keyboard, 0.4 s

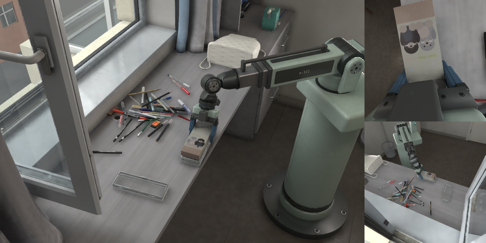R 74 1031 1113, -15 92 -37, -93 0 37, 78. Camera 1059, 0 65 76, 100 0 0

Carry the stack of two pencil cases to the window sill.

> a1 r14 x12
